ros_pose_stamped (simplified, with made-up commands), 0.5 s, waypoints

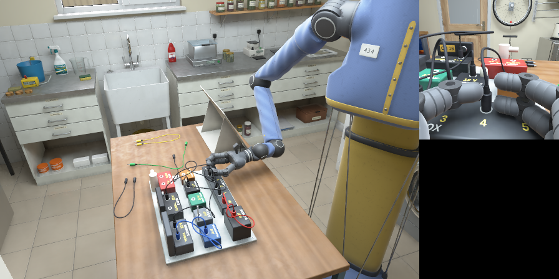R 536 -492 84, 92 -38 -8, -39 -92 -4, 12, tips 0 -19 158, 15 15 160, -15 17 160. Base. Camera 1306 314 871, -60 -62 -50, -70 71 -3
pose: {position: {x: 0.5363, y: -0.4918, z: 0.0839}, orientation: {x: 0.717, y: -0.159, z: 0.668, w: 0.117}}
gripper: {position: 0.0117}
thumb: {thumb_x: 0.0000, thumb_y: -0.0185, thumb_z: 0.1583}
index: {index_x: 0.0152, index_y: 0.0149, index_z: 0.1596}
middle: {middle_x: -0.0152, middle_y: 0.0165, middle_z: 0.1598}
base: {forward: 0.0000, left: 0.0000, turn_left: 0.000}

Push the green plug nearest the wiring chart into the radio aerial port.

pose: {position: {x: 0.5086, y: -0.4811, z: 0.1372}, orientation: {x: 0.733, y: -0.135, z: 0.654, w: 0.131}}
gripper: {position: 0.0182}
thumb: {thumb_x: 0.0000, thumb_y: -0.0216, thumb_z: 0.1587}
index: {index_x: 0.0152, index_y: 0.0194, index_z: 0.1601}
middle: {middle_x: -0.0152, middle_y: 0.0195, middle_z: 0.1598}
base: {forward: 0.0001, left: -0.0001, turn_left: 0.001}
